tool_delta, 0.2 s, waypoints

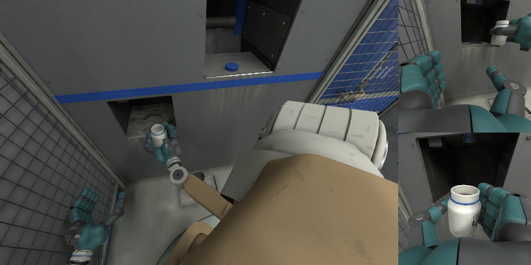R -198 570 498, -48 1 88, 88 -1 48, 62, tips 0 -47 180, 43 41 183, 14 41 183, -14 41 183, -43 41 183. L -394 661 222, 1 -1 100, 100 -1 -1, 109, tips 0 69 180, 43 -66 183, 14 -66 183, -14 -66 183, -43 -66 183. Camera 1198, 0 75 67, 100 0 0

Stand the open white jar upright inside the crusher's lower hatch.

R491500500500500500485t500525494i500488498m500488498r500488498l500487497 L489500500500500500502t500501499i500500500m500500500r500500500l500500500
